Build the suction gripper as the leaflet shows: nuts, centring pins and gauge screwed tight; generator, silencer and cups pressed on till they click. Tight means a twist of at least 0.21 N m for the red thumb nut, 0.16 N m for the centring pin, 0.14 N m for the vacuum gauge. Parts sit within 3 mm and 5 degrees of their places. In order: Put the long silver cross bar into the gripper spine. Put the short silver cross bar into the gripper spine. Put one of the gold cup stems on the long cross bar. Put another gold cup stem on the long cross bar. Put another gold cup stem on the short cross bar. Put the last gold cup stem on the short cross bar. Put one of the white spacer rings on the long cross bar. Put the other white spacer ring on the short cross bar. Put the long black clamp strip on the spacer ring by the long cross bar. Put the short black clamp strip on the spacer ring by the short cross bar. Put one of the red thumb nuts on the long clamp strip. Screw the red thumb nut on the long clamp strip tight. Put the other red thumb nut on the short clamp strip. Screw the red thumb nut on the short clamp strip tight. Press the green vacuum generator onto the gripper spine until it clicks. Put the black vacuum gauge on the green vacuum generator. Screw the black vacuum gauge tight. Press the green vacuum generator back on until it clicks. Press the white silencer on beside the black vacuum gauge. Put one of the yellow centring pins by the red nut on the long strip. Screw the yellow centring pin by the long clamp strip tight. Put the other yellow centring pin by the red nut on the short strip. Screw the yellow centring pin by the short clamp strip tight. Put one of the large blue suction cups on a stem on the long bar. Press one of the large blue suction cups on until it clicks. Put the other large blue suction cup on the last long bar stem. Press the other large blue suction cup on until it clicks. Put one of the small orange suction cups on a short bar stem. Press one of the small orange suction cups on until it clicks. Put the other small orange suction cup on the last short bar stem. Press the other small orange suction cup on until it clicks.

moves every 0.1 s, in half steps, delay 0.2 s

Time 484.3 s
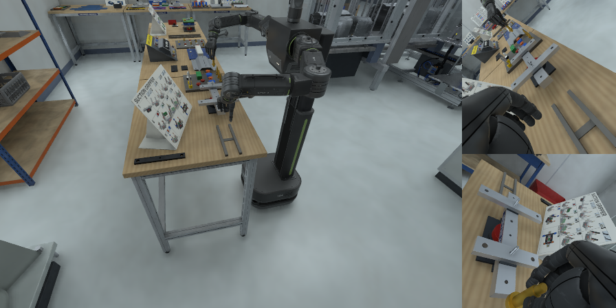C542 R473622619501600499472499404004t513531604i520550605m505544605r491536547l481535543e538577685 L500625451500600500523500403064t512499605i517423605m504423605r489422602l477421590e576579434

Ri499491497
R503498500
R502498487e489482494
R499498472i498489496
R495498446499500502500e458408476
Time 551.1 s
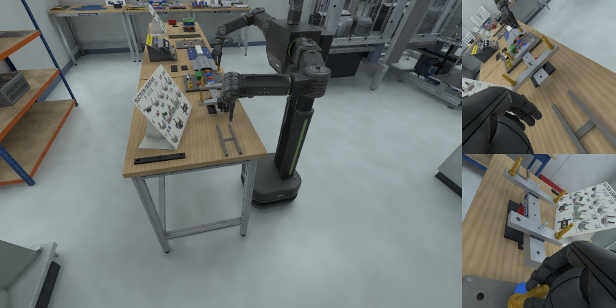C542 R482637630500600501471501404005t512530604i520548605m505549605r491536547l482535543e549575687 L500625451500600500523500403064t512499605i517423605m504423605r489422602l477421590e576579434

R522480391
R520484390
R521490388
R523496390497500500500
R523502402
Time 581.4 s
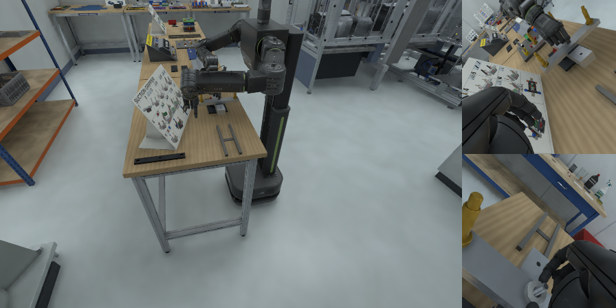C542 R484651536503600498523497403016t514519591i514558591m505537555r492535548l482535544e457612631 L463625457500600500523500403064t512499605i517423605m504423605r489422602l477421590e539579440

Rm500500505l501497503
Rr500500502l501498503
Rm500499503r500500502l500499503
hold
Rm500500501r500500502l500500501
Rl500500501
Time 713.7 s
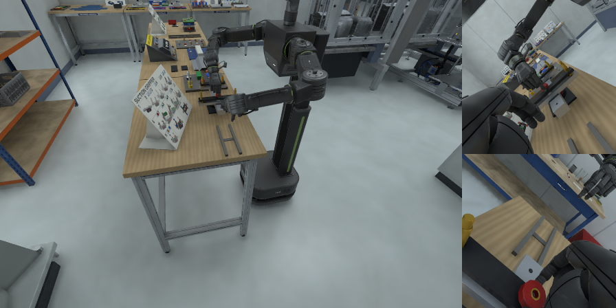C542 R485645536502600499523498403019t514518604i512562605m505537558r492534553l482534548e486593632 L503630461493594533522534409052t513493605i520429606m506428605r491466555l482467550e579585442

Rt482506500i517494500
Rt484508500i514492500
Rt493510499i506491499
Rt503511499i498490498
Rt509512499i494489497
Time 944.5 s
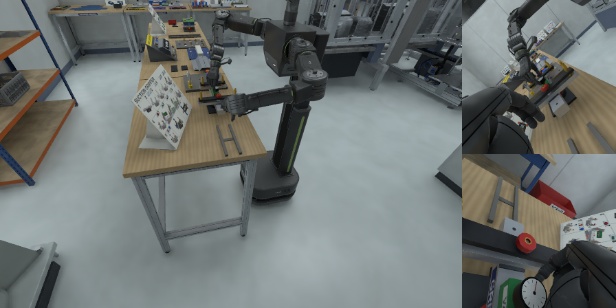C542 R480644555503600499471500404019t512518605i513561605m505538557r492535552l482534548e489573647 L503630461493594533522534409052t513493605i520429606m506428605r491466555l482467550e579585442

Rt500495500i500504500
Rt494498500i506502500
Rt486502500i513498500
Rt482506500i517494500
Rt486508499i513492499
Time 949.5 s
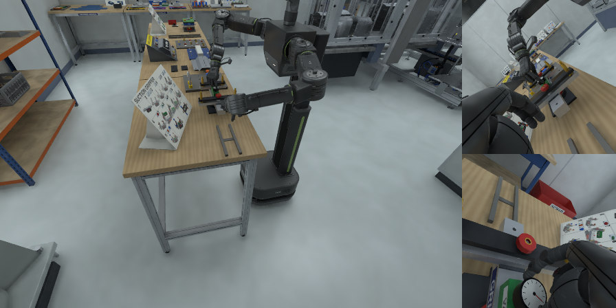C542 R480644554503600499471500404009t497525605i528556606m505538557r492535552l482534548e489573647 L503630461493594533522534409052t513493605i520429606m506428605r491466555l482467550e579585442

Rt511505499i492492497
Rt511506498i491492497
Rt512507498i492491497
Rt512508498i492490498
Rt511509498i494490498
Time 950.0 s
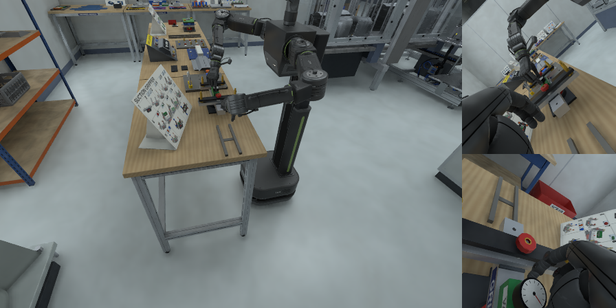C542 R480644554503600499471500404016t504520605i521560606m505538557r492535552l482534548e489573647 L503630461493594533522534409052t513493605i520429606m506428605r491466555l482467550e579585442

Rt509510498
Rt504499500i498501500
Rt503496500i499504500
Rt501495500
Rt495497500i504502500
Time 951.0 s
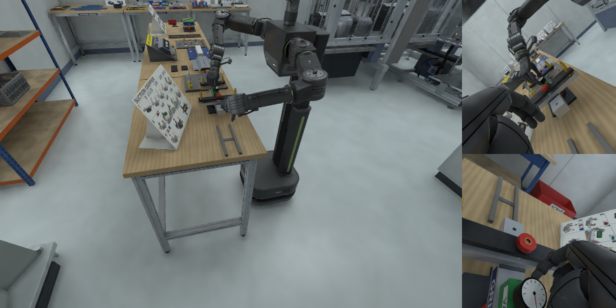C542 R480644555503600499471500404022t500515605i525562606m505538557r492535552l482534548e489573647 L503630461493594533522534409052t513493605i520429606m506428605r491466555l482467550e579585442

Rt508512500i494488498
Rt509508500i493490498
Rt509506500
Ri493492498
Rt510505499i493492497
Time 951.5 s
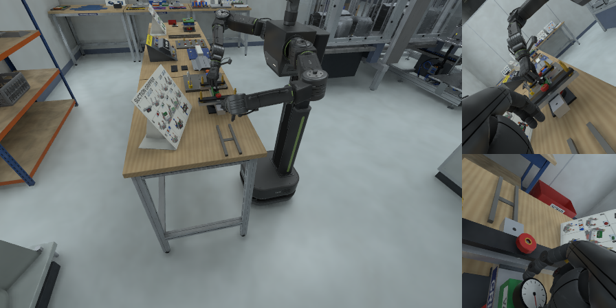C542 R480644554503600499471500404010t498524605i528556606m505538557r492535552l482534548e489573647 L503630461492594533522534409052t513493605i520429606m506428605r491466555l482467550e579585442

Rt511506499i492492497
Rt512506498i492491497
Rt512508498i492491497
Rt511509497i493490497
Ri495489498
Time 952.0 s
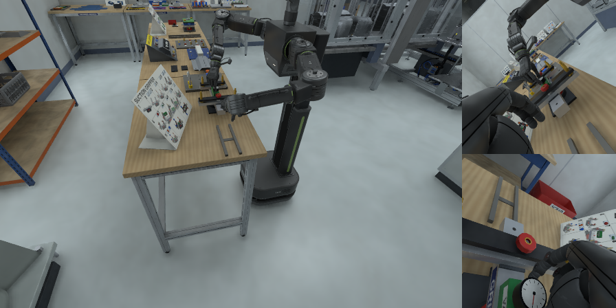C542 R480644554503600499471500404017t506519605i520560606m505538557r492535552l482534548e489573647 L503630461493594533522534409052t513493605i520429606m506428605r491466555l482467550e579585442

Rt504500499i496500500
Rt502497500i498503500
Rt501496500i499504500
Rt497496500i502503500
Rt490499500i509501500
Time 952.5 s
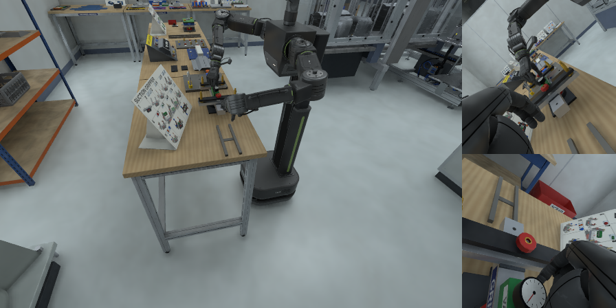C542 R480644555503600499471500404022t514516604i512563606m505538557r492535552l482534548e489573647 L503630461492594533522534409052t513493605i520429606m506428605r491466555l482467550e579585442

Rt484503500i515496500
Rt483507500i516493500
Rt490509500i510492500
Rt499511500i502491499
Rt506512500i495489498
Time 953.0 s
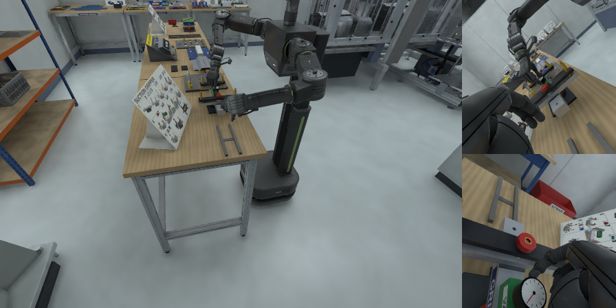C542 R480644555503600499471500404019t497517605i528560606m505538557r492535552l482534548e489573647 L503630461493594533522534409052t513493605i520429606m506428605r491466555l482467550e579585442

Rt508511499i493488497
Rt509506500i494491498
Ri494491498
Rt510505500i493492498
Rt511505499i492492497
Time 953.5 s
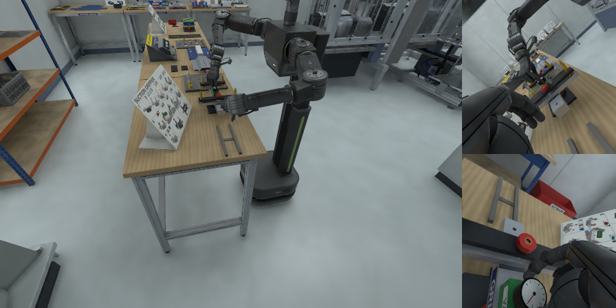C542 R480644554503600499471500404010t498524605i528556606m505538557r492535552l482534548e489573647 L503630461493594533522534409052t513493605i520429606m506428605r491466555l482467550e579585442

Rt512506498i491492497
Rt512507498i491491497
Rt512509498i492490498
Rt510510498i494490498
hold
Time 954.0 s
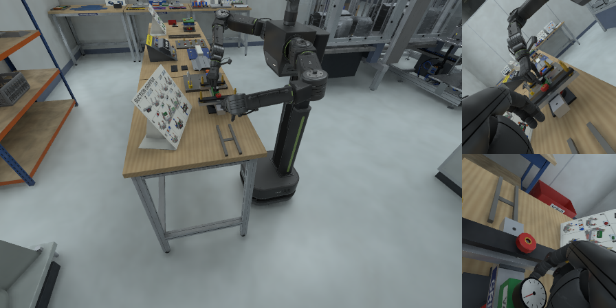C542 R480644554503600499471500404018t507519605i517560606m505538557r492535552l482534548e489573647 L503630461493594533522534409052t513493605i520429606m506428605r491466555l482467550e579585442

Rt503498500i498502500
Rt502495500i499504500
Rt500495499
Rt494497499i506502499
Rt486502500i513498500
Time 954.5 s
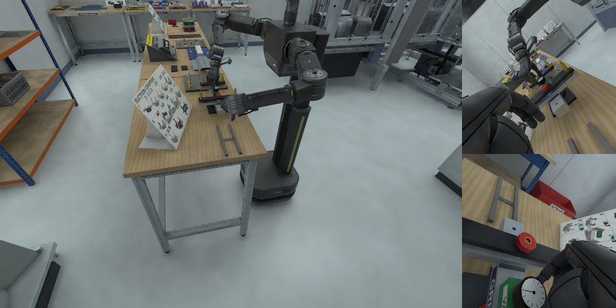C542 R480644555503600499471500404023t514515605i512563606m505538557r492535552l482534548e489573647 L503630461493594533522534409052t513493605i520429606m506428605r491466555l482467550e579585442

Rt482506500i517494500
Rt486509500i513493500
Rt495510499i505492499
Rt504512500i497490499
Rt508512500i493488498
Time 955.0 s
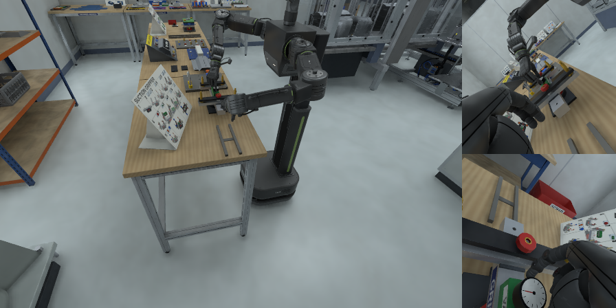C542 R480644555503600499471500404017t495519605i529558606m505538557r492535552l482534548e489573647 L503630461493594533522534409052t513493605i520429606m506428605r491466555l482467550e579585442

Rt509506500i494490498
Rt509505500i494491498
Rt510505499i494492497
Rt510505499i492492497
Rt511505499i491492497
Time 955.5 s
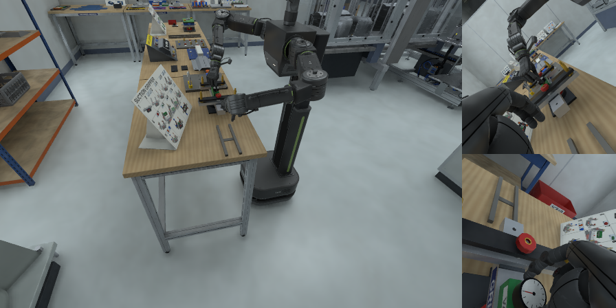C542 R480644554503600499471500404010t499524605i527556606m505538557r492535552l482534548e489573647 L503630461493594533522534409052t513493605i520429606m506428605r491466555l482467550e579585442

Rt512506498i492492497
Rt512508498i492491497
Rt511509498i494490498
Rt509510498
Rt504499500i497500500
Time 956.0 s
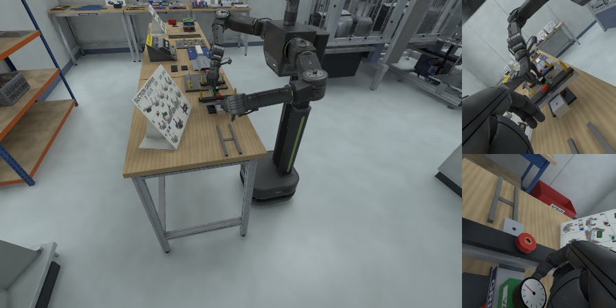C542 R480644554503600499471500404018t509519605i516560605m505538557r492535552l482534548e489573647 L503630461493594533522534409052t513493605i520429606m506428605r491466555l482467550e579585442

Rt503496500i499503500
Rt502495500i499504500
R503500502t497496500i503503500
Rt488500500i510500500
Rt483504500i516496500
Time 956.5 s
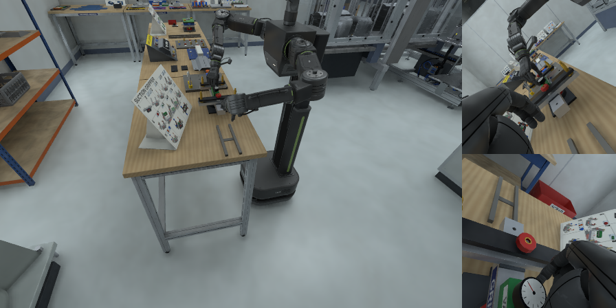C542 R480644555503600499471500404024t514514605i512564606m505538557r492535552l482534548e489573647 L503630461492594533522534409052t513493605i520429606m506428605r491466555l482467550e579585442

Rt484508499i516493500
Rt492509499i509492499
Rt501511500i500490499
Rt507512500i494488498
Rt509508500i493490498
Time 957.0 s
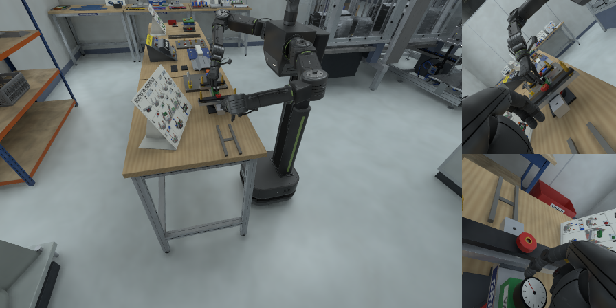C542 R480644555503600499471500404014t496521604i530557605m505538557r492535552l482534548e489573647 L503630461493594533522534409052t513493605i520429606m506428605r491466555l482467550e579585442

Rt508506500
Rt509505500i494491498
Rt510505499i493492497
Rt511505499i492492497
Rt512506498i491492497
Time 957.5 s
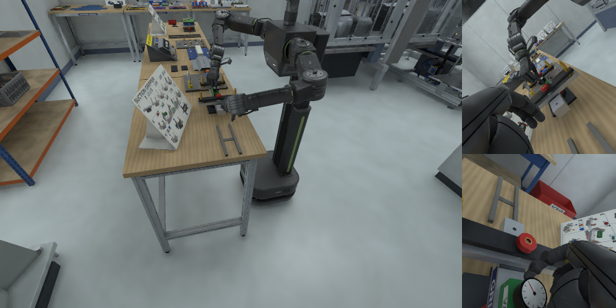C542 R480644554503600499471500404011t500523605i527557606m505538557r492535552l482534548e489573647 L503630461493594533522534409052t513493605i520429606m506428605r491466555l482467550e579585442

Rt512507498i491491497
Rt511508498i492490498
Rt510510498
Rt505499500i496500500
Rt503497500i498502500
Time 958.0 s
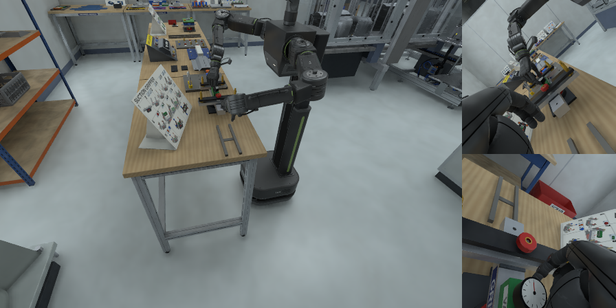C542 R480645554503600499471500404018t510518605i514561606m505538557r492535552l482534548e489573647 L503630461493594533522534409052t513493605i520429606m506428605r491466555l482467550e579585442

Rt502495500i498504500
Rt499496500i501503500
Rt492498500i507501500
Rt485503500i515497500
Rt483507500i517493500
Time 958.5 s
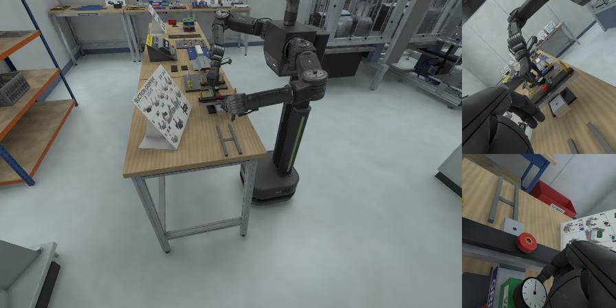C542 R480644555503600499471500404025t513514605i512565606m505538557r492535552l482534548e489573647 L503630461492594533522534409052t513493605i520429606m506428605r491466555l482467550e579585442

Rt488508499i512492499
Rt497510500i503491499
Rt505512500i496489498
Rt508512500i493488498
Rt508507500i493491498
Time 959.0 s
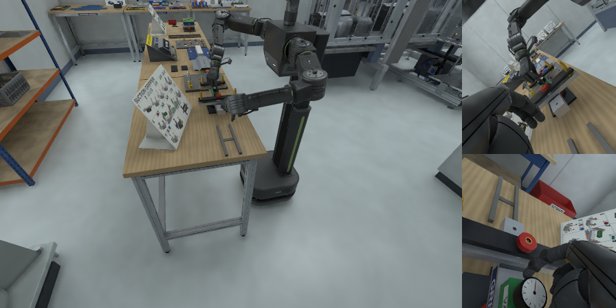C542 R480644554503600499471500404012t496522605i530556605m505538557r492535552l482534548e489573647 L503630461493594533522534409052t513493605i520429606m506428605r491466555l482467550e579585442

Rt509505500
Rt510505499i493492497
Rt510505499i493492497
Rt510506498i492492497
Rt511506498i492491497
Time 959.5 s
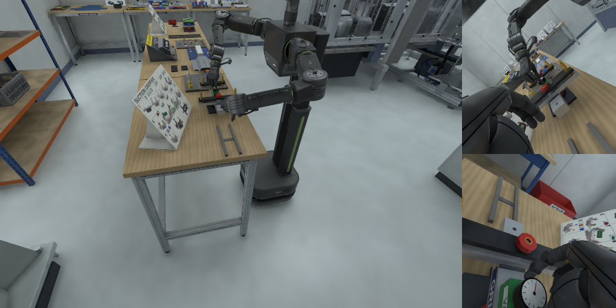C542 R480644554503600499471500404012t500523605i526557606m505538557r492535552l482534548e489573647 L503630461493594533522534409052t513493605i520429606m506428605r491466555l482467550e579585442

Rt511507498i493491497
Rt510509498i494490497
Ri496490498
Rt502498500i497501500
Rt500495500i499504500
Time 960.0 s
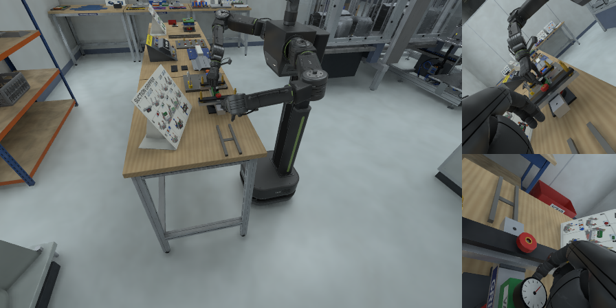C542 R480645554503600499471500404018t510518605i516561605m505538557r492535552l482534548e489573647 L503630461493594533522534409052t513493605i520429606m506428605r491466555l482467550e579585442

Ri500504500
Rt495497500i505502500
Rt489501500i510498500
Rt485506500i514494500
R502500501t487507499i512493500
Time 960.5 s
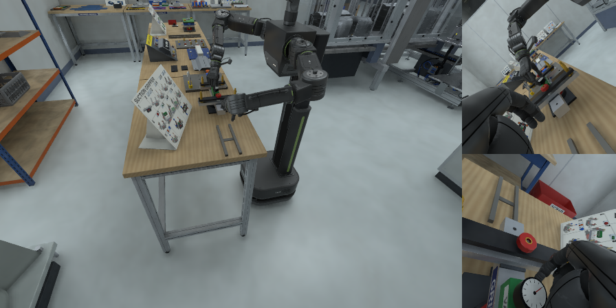C542 R480644555503600499471500404025t508513605i517565605m505538557r492535552l482534548e489573647 L503630461492594533522534409052t513493605i520429606m506428605r491466555l482467550e579585442

Rt495509500i505492500
Rt504511500i498490499
Rt508512500i493488498
Rt510508500
Ri494491498
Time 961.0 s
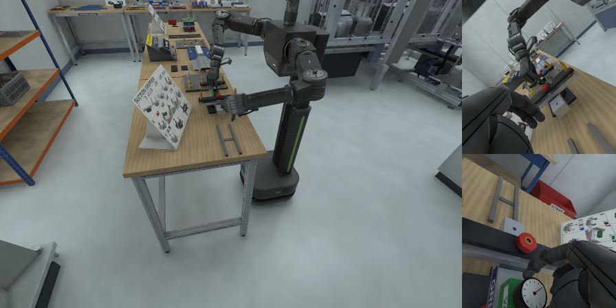C542 R480645554503600499471500404010t497524605i529556606m505538557r492535552l482534548e489573647 L503630461493594533522534409052t513493605i520429606m506428605r491466555l482467550e579585442

hold
hold
hold
Rt508506499i495491497
Ri494491497
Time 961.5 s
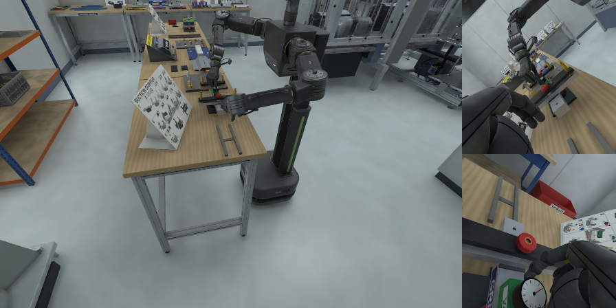C542 R480645554503600499471500404011t499523605i527556606m505538557r492535552l482534548e489573647 L503630461493594533522534409052t513493605i520429606m506428605r491466555l482467550e579585442

hold
Ri495491498
Rt505509499
Rt502504500i499495499
R502498504t498498500i502501499
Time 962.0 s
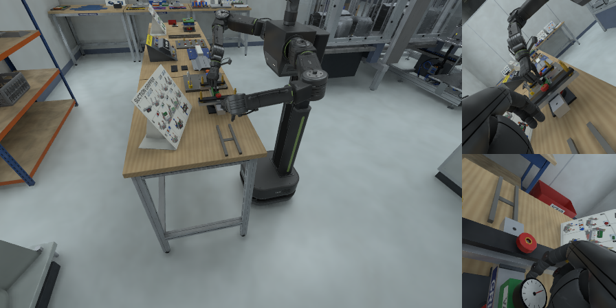C542 R480645554503600499471500404013t501522604i524558606m505538557r492535552l482534548e489573647 L503630461493594533522534409052t513493605i520429606m506428605r491466555l482467550e579585442

Rt497495500i503503499
Rt500494500i499504500
Rt506494500i494504500
Rt511495500i489504500
Rt512496500i488503500
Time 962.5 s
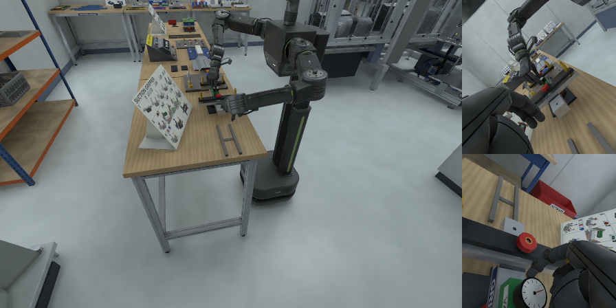C542 R480645555503600499471500404021t500516604i524562606m505538557r492535552l482534548e489573647 L503630461493594533522534409052t513493605i520429606m506428605r491466555l482467550e579585442

Rt499500500i501500500
Rt503500500i497501500m500499504r500499502l500500501
Rt503500500r500498503l501499502
Rt506504500i495501500m500499504r500499503l501499502
Rt503506500i498496500
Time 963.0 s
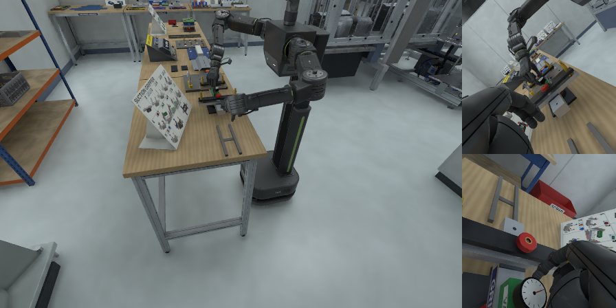C542 R480645554503600499471500404024t510514605i515565606m505537560r492534553l482534548e489573647 L503630461493594533522534409052t513493605i520429606m506428605r491466555l482467550e579585442

hold
Rt501500500i499495500
Rt500499500i499495500
Rt500505499i500496499
Rt501511498i501492498m500500498r500500498l500500498
Rt501512498i501492498m500500497
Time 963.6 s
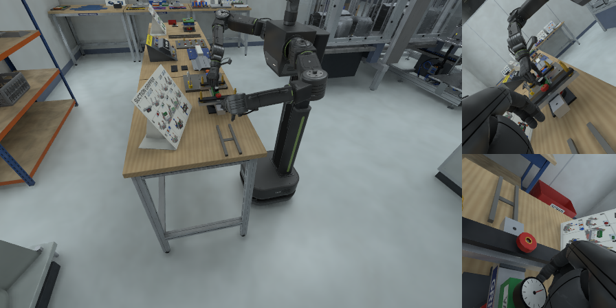C542 R480644554503600499471500404021t512516605i512561606m505536562r492534555l483533550e489573647 L503630461493594533522534409052t513493605i520429606m506428605r491466555l482467550e579585442

Rt501512498r500500497
Ri501492499m500500497l500500498
Rm500500497r500500498
Rt501510498i501491498r500500498l500500498
hold
Rm500500497r500500498l500501498
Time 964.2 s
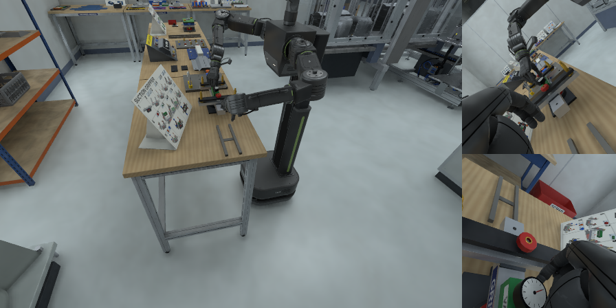C542 R480645555503600499471500404018t512518605i512561605m505536557r492534551l482533547e489573647 L503630461493594533522534409052t513493605i520429606m506428605r491466555l482467550e579585442

hold
Rr500500498l500501498
hold
Rm500501499r500501499
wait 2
Rm500501499r499501499l500501499
hold
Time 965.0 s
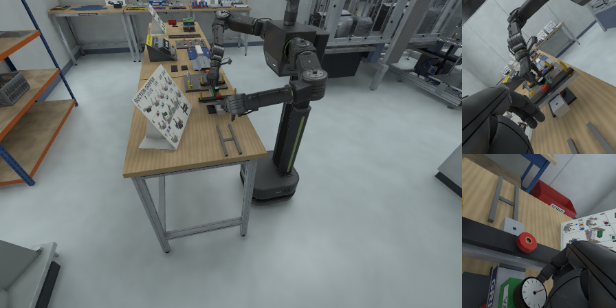C542 R480645555503600499471500404019t512517605i512561605m505538553r491535547l482535543e489573647 L503630461493594533522534409052t513493605i520429606m506428605r491466555l482467550e579585442

hold
Rt501506499i501494499m500500501r500500501l500499501
Rt500497500i500503500m500499502r501499502l500499502
Rt499495500i501505500m500499503r501499503
Rt494497500i506503500l501500502
Rt488501500i512499500m500500502r500500502
Rt484506500i515494500m500500502
Rt487508500i512493500r500500502l500500501
Rt495509500i505492500
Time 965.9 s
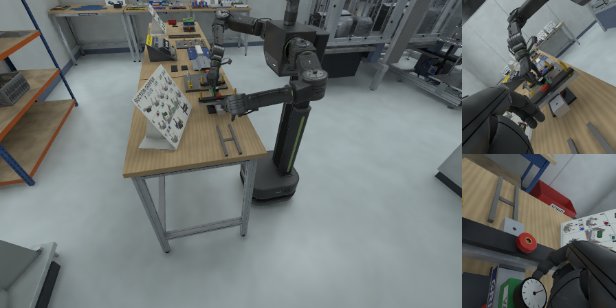C542 R480644554503600499471500404022t501515605i524562605m505537556r492534551l482534546e489573647 L503630461493594533522534409052t513493605i520429606m506428605r491466555l482467550e579585442

Rt504511500i498490499m500500501
Rt508512500i494488498l500499501
Rt509507501i494491498
Rt508506500i493492498m500500501
Rt509505499i493492497
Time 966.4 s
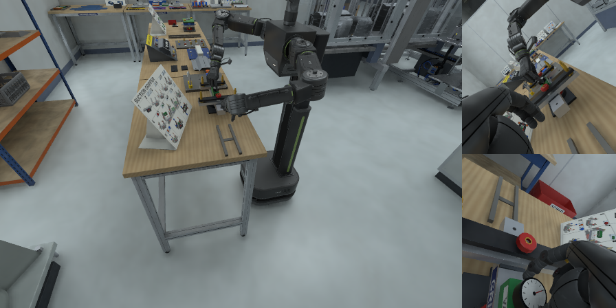C542 R480645554503600499471500404009t498525605i528555605m505537558r492534552l482534547e489573647 L503630461493594533522534409052t513493605i520429606m506428605r491466555l482467550e579585442

Rt510505499i492492497r500500501
Rt511505499i492492497
Rt512506498i492492497
Rt512508498i493491497
Rt511509498i494491498
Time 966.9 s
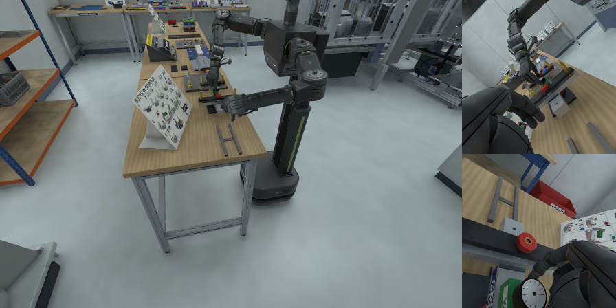C542 R480645554503600499471500404016t504520605i520559605m505537558r492534553l482533547e489573647 L503630461493594533522534409052t513493605i520429606m506428605r491466555l482467550e579585442

Rt509510498i496490498
Rt504499500i496501500
Rt503496500i498504500
Rt502495500i499505500
Rt498497500i503503500
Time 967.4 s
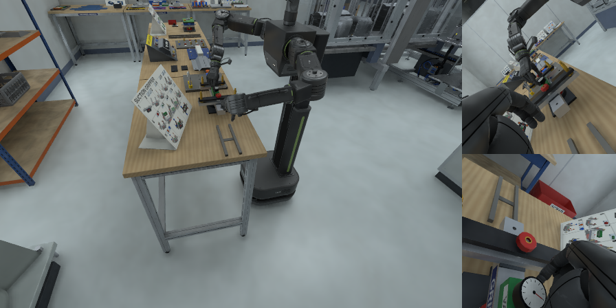C542 R480645555503600499471500404021t512516605i512562605m505537558r492534553l482533547e489573647 L503630461493594533522534409052t513493605i520429606m506428605r491466555l482467550e579585442

Rt490500500i510500500
Rt483504500i515496500l500500501
Rt483507499i516493500
Rt490509499i509492499
Rt500511500i501490499
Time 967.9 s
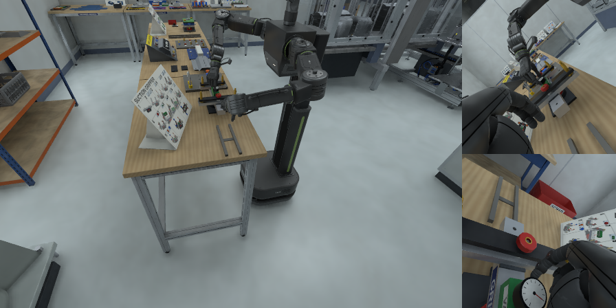C542 R480645554503600499471500404021t498516605i526562605m505537559r492534553l482533548e489573647 L503630461493594533522534409052t513493605i520429606m506428605r491466555l482467550e579585442

Rt507512500i495488498
Rt508511500i493489498
Rt509506500i494491498
Rt509505500i493492498
Rt510504499i492492497
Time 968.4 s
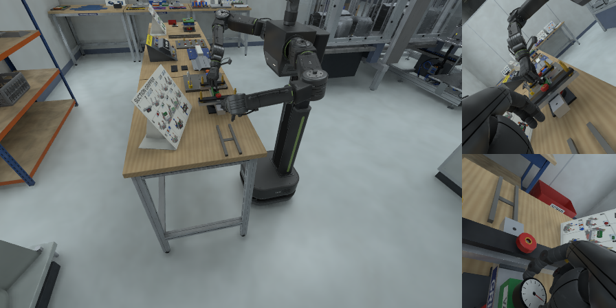C542 R480645554503600499471500404009t497525605i528556605m505537559r492534553l482533548e489573647 L503630461493594533522534409052t513493605i520429606m506428605r491466555l482467550e579585442

Rt511505499i492493497
Rt512506498i492492497
Rt512507498i492492497
Rt511508498i492491498
Rt510510498
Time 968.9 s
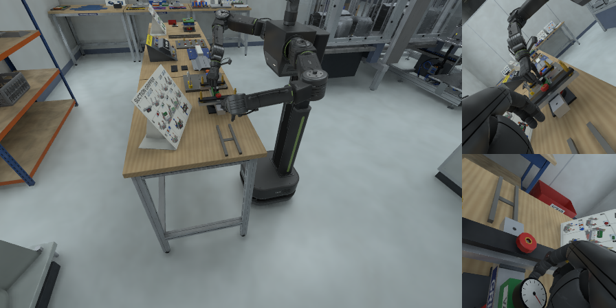C542 R480645554503600499471500404016t506519605i519560605m505537559r492534553l482533548e489573647 L503630461493594533522534409052t513493605i520429606m506428605r491466555l482467550e579585442

Rt508511498
Rt504498500i499502500
Rt502495500i499505500
Rt500495500i500505500
Rt493498500i507502500
